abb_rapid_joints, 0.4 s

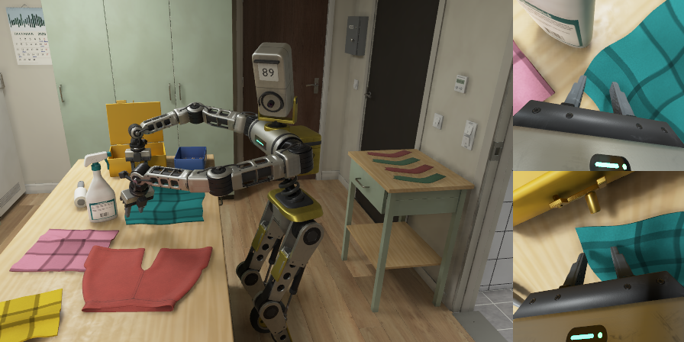R joints 102 45 -122 55 -69 76 -72, 553 -412 42, 0 0 -100, -98 22 0, 44. L joints 82 5 -83 45 94 -64 -31, 615 -33 43, 18 -44 -88, -93 -38 0, 44. Torso joints 422. Base. Camera 666 1366 746, -34 -86 -37, -93 36 1
T_ROB_R: MoveAbsJ [102.0,44.8,-121.8,55.0,-69.1,76.3,-72.2], vmax, fine, tool0;
T_ROB_R: g_MoveTo 44.0;
T_ROB_L: MoveAbsJ [81.9,5.0,-82.8,45.4,93.9,-64.4,-31.1], vmax, fine, tool0;
T_ROB_L: g_MoveTo 44.0;
Set_torso [421.9];
Set_base [0.0,0.0,0.0];

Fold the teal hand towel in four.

T_ROB_R: MoveAbsJ [99.8,44.9,-121.7,54.8,-69.4,74.2,-72.4], vmax, fine, tool0;
T_ROB_L: MoveAbsJ [80.4,3.0,-82.7,42.2,93.4,-63.2,-32.8], vmax, fine, tool0;
Set_base [0.0,0.1,0.0];
